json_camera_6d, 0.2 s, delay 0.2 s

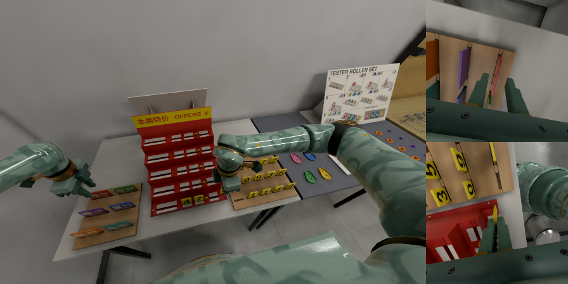R 45 162 508, 1 68 73, 22 71 -67, 4. L -465 180 536, 0 68 73, -22 -72 66, 30. Base. Camera 590, 0 -68 -74
{"right": {"position": [0.045, 0.162, 0.508], "rotation": [0.976, -0.165, 0.144, 0.219, 0.713, -0.666], "gripper": 0.004}, "left": {"position": [-0.465, 0.180, 0.536], "rotation": [-0.976, 0.157, -0.152, -0.219, -0.717, 0.662], "gripper": 0.030}, "base": [0.000, 0.000, 0.000]}

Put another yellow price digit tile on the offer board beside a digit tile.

{"right": {"position": [0.004, 0.179, 0.531], "rotation": [0.976, -0.162, 0.147, 0.219, 0.718, -0.661], "gripper": 0.000}, "left": {"position": [-0.465, 0.180, 0.536], "rotation": [-0.976, 0.158, -0.151, -0.218, -0.717, 0.662], "gripper": 0.030}, "base": [0.000, 0.000, 0.000]}
